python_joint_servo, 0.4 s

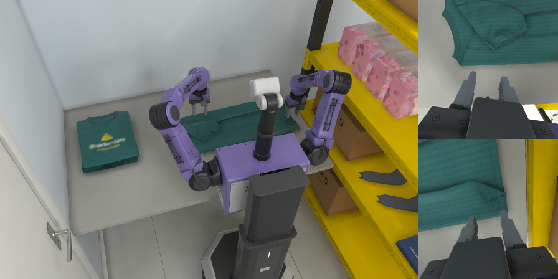R joints 162 18 -8 114 -6 -54 14, 447 -344 97, 1 1 -100, 1 -100 -1, 43. L joints 163 22 33 105 -4 -87 51, 446 151 240, 1 0 -100, -20 -98 0, 44. Torso joints 649. Base. Camera -757 422 1423, 64 -17 -75, -26 -97 0
right.servo_j([2.826, 0.317, -0.132, 1.995, -0.099, -0.936, 0.249])
right.gripper.move(0.043)
left.servo_j([2.839, 0.384, 0.575, 1.837, -0.071, -1.514, 0.896])
left.gripper.move(0.044)
torso.move(0.649)
base.move(0.000, 0.000, 0.000)

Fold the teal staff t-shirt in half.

right.servo_j([2.827, 0.318, -0.130, 1.997, -0.106, -0.944, 0.236])
left.servo_j([2.840, 0.370, 0.570, 1.824, -0.049, -1.525, 0.925])
